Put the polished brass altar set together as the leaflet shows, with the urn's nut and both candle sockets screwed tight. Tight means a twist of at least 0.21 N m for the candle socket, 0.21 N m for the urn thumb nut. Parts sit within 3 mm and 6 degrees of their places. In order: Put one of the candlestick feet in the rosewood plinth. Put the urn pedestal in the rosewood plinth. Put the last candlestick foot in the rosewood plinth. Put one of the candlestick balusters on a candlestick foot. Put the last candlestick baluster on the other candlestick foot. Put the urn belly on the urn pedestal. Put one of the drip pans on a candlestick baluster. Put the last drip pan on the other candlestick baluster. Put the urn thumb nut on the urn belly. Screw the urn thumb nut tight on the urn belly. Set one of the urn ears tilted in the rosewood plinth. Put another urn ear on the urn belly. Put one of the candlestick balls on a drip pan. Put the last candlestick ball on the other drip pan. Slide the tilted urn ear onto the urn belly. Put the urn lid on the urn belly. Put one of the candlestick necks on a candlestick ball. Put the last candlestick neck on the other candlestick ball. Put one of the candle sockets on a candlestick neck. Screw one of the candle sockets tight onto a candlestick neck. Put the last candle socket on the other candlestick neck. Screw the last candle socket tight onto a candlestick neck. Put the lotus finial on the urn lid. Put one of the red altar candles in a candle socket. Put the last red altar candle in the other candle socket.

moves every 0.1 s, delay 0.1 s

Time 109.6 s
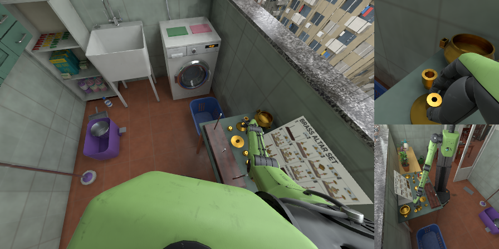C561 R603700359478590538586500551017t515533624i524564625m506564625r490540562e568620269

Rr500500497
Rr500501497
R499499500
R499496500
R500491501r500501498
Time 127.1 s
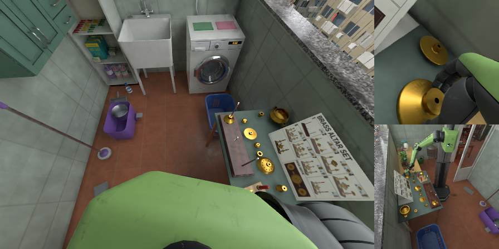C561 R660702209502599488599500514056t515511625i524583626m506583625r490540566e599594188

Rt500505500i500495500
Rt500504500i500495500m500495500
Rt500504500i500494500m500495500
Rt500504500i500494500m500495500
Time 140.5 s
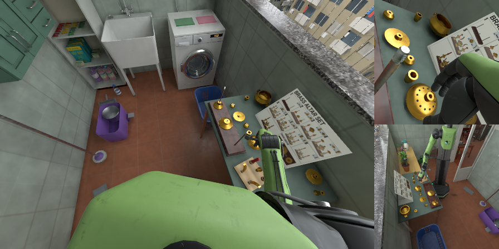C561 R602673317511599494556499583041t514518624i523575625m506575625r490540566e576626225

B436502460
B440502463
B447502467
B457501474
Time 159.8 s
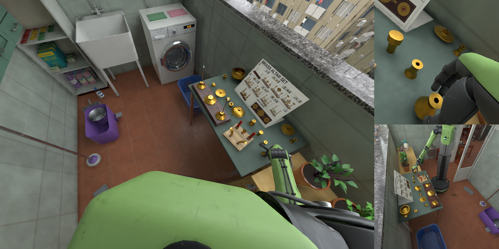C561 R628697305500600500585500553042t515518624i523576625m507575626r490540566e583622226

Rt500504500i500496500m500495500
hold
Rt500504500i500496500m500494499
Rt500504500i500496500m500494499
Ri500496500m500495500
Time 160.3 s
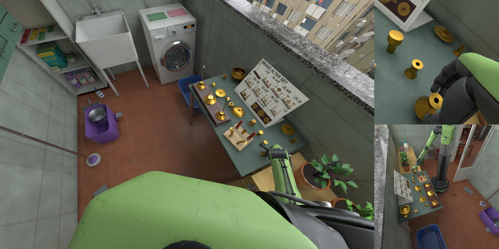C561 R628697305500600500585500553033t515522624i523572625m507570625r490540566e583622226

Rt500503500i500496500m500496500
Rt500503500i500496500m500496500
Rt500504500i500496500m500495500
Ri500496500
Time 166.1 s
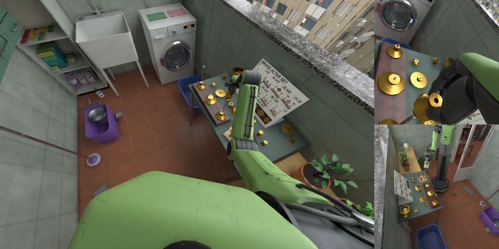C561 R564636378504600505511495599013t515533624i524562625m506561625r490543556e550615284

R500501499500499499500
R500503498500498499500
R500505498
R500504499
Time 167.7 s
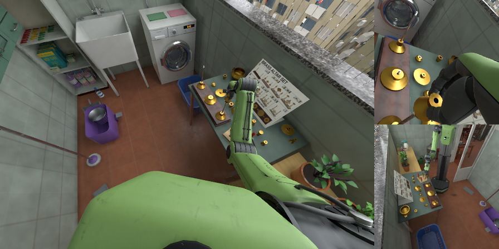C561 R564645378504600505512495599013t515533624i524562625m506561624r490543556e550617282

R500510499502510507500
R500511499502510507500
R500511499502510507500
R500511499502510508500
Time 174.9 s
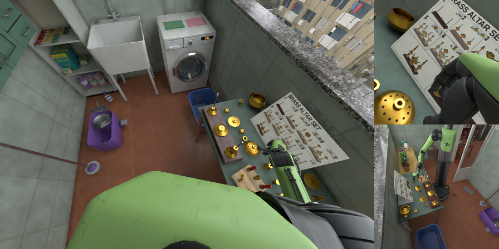C561 R614673304506599510571488570042t515519624i524575625m506576625r490540566e589616208

hold
hold
hold
hold
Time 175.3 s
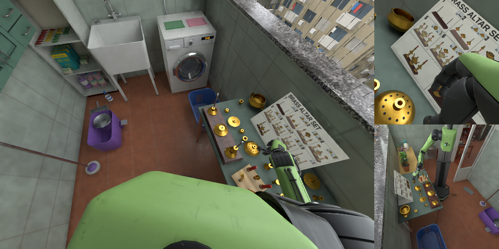C561 R614673304506599510571488570042t515519624i524575625m506576625r490540566e589616208

R504501493500499499500 B500500500
R509502486
R515503479500498498500
R518504475500496498500
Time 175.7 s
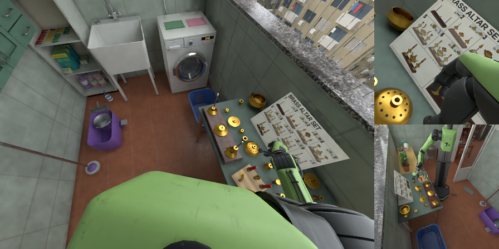C561 R615673301507599510570488570042t515519624i524575625m506576625r490540566e591613206

R521506471499495498500
R522509470499495499500
R517516475499496500500
R511522483499497501500
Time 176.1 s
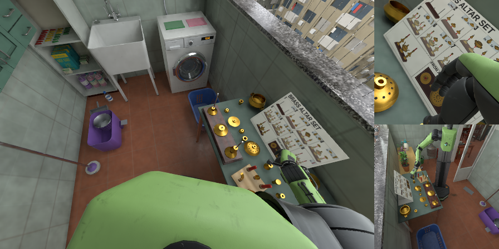C561 R624676290509599510565487575042t515519624i524575625m506576625r490540566e600602199

R505523491500498501500
R501519497500498500500
R499512500
hold
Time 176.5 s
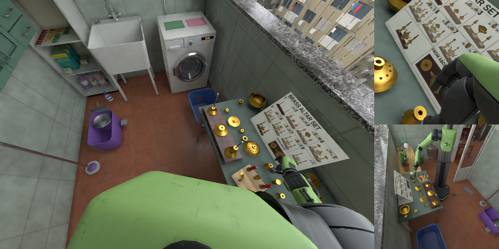C561 R627685285508599510562488577042t515519624i524575625m506576625r490540566e597604198

hold
hold
R501507500
R501515500
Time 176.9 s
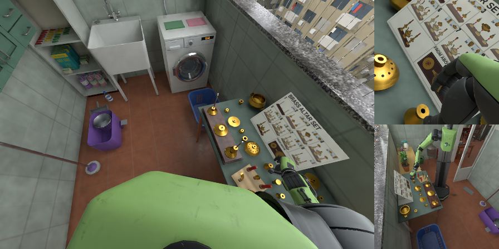C561 R627686285508599509562488577042t515519624i524575625m506576625r490540566e596605198

R500520500
R500520501
R500518500
R500514500500499500500
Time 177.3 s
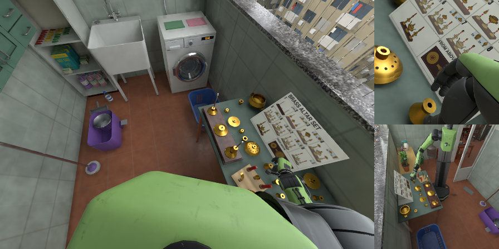C561 R627693285508599509562488577042t515519624i524575625m506576625r490540566e591610201

R500508500
hold
hold
Rt500504500i500496500m500496500
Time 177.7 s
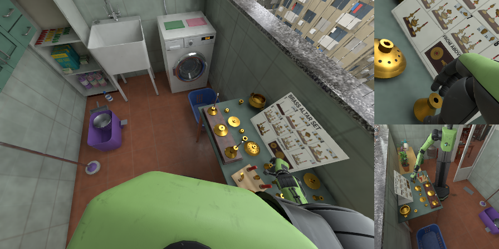C561 R627697285508599510561488578042t515519624i524575625m506576625r490540566e589613202

Rt500505500m500495500
Ri500496500
Rt500504500i500496500m500495500
Rt500503500i500496500m500495500
Rt500503500i500496500
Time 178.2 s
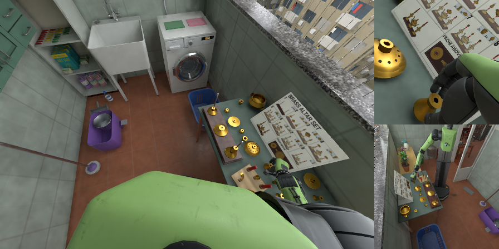C561 R627697285508599510561488578032t515524624i524571625m506570625r490540566e589613202

Rt500504500i500496500m500495500
Ri500496500m500495500
Rt500504500i500496500
Rt500504500i500495500m500495500
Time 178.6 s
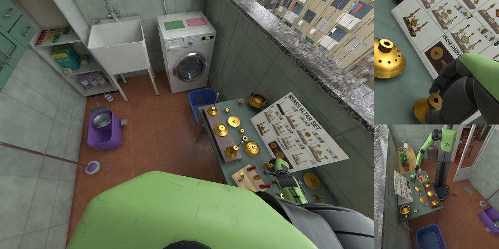C561 R627697285508599509561488578022t515528624i524566625m506564625r490540566e589613202

Rt500504500i500495500m500495500
Rt500504500i500497500m500495500
Rt500504499i499498499m500499499
Rt501511496i499495498m500496497r500500498
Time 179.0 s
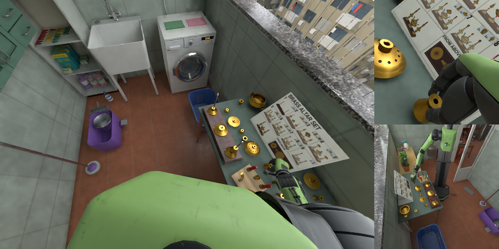C561 R627697285508599510561488578016t515530625i524562626m506560626r490540566e589613202

Rt502518494i498491497m500493496r500500497
Rt502519494m500491496
Rt502518494i498490497r500500497
Rr500500497
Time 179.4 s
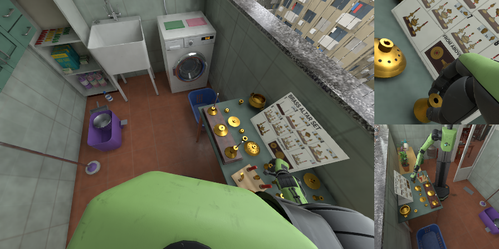C561 R627698285508599509561488578013t515533624i524562625m506560625r490540564e589613202

Rm499491496
R500499500r500500497
hold
Rr500501497
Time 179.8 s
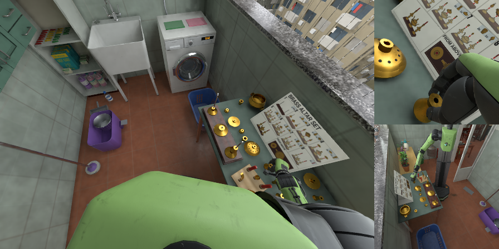C561 R627697285508599509561488578013t515533624i524562625m506560625r490540560e589613202

hold
R500496500
R500492500t501517494r500501498
R500487500500501500500
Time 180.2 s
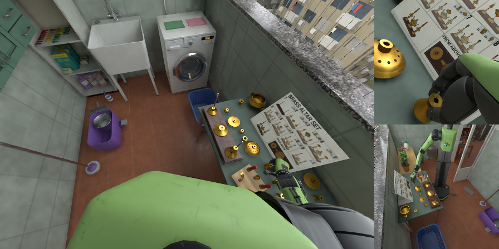C561 R627697285508599509561488578013t515533624i524562625m505560625r490541558e589613202

R499483500
R499480500
R499480500r500501500
R500485500
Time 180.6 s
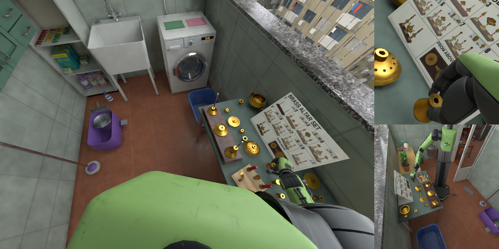C561 R627690285508599509562488577013t515533624i524562625m505560625r490542556e593608200

R500492500
hold
hold
hold
R497490503500501500500
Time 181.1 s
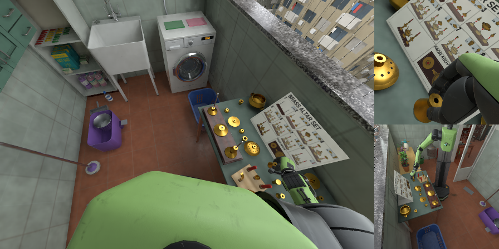C561 R627687285508599509562488577013t515533624i524562625m505560625r490543556e596605198

R493480508
R485474517500502499500
R477473524500502499500
R471472531
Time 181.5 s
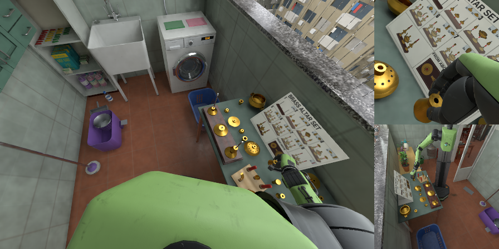C561 R624681289508599509563487576013t515533624i524562625m505560625r490543556e597604199

R468473535500500499500
R467474537500499499500
R466475538500497500500
R466476538500496500500
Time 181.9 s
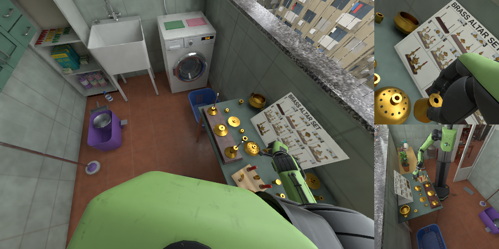C561 R612669303510599509564486576013t515533624i524562625m505560625r490543556e591613206

R466476539500495501500
R467476539500493501500
R468476540500492501500
R469477540500491501500
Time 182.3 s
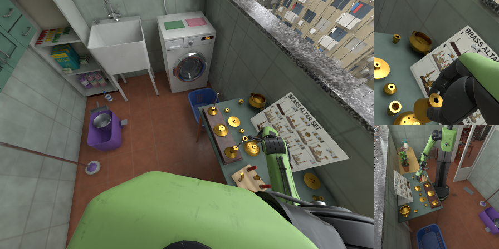C561 R598659319509599510558487580013t515533624i524562625m505560625r490543556e579624220

R469478541500490501500
R469478541500489501500
R469478542500489501500
R470478543500489501500
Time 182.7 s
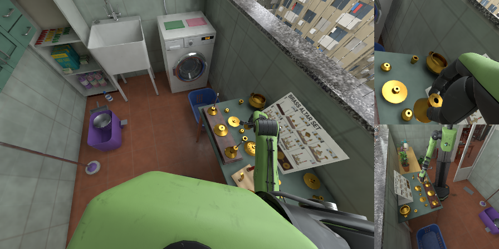C561 R586650336507599511547488588013t515533624i524562625m505560625r490543556e567629239

R470479543500488501500
R470479543500488501500
R470480543500488501500
R470481544500488501500
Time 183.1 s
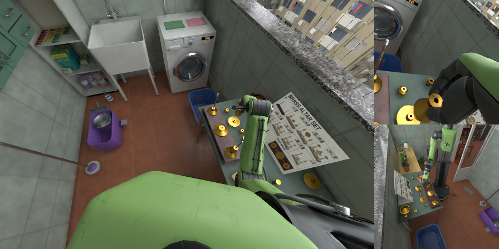C561 R573642354504599511532489594013t515533624i524562625m505560625r490543556e556627259

R470482544501488501500
R470483544501489500500
R470485544501489500500
R472489541500490500500
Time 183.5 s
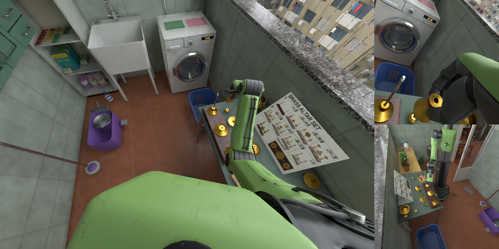C561 R561635372501599511515489598013t515533624i524562625m505560625r490543556e548620277

R474495536500491500500
R481505525501494500500
R488512515501497500500
R495511506
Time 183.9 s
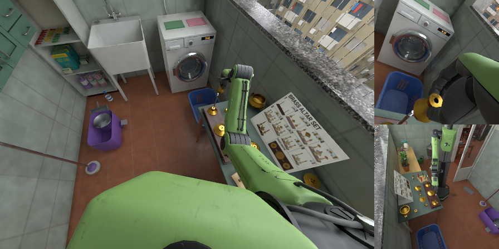C561 R551633387501599511503489599013t515533624i524562625m505560625r490543556e543611289

Rt500517494i499489496
hold
hold
R500502499500499500500
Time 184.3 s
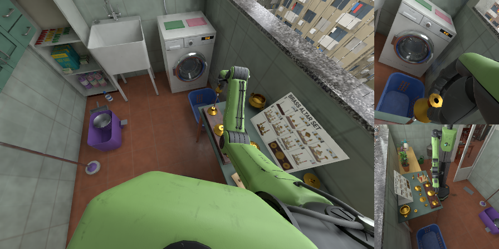C561 R550636389500599511502489599013t514533624i524561625m505560625r490543556e543610290

R500504499499499499500
R500505499
R500504500
R500504500t503517494
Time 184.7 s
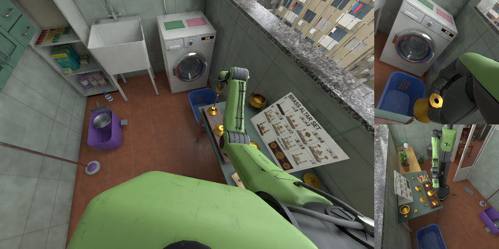C561 R550637389501599510501490599012t513533624i525561625m505560625r490543556e543610290

R500504500
R500505499
R500505499
R500503500
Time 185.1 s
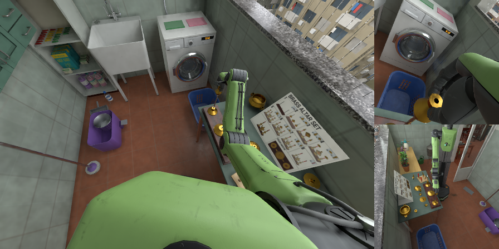C561 R550640389501599510501490599013t514533624i525561625m505560625r490543556e543611289

hold
hold
hold
R500507499
R500514499500501501500
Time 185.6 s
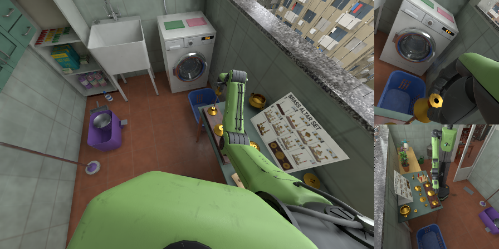C561 R550641389501599510501490599013t514533624i525561625m505560625r490543556e543611289

R500517499500504503500t504517495i497490497
R500513500501507506500
R501512499501509507500
R501511499501509507500
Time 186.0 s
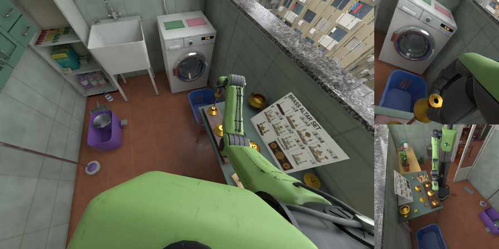C561 R550647389497599511507489599013t515532624i524562625m505560625r490543556e543612288

R500511499501509508500
R500511499501510508500
R500511499502510508500
R499512499502509508500
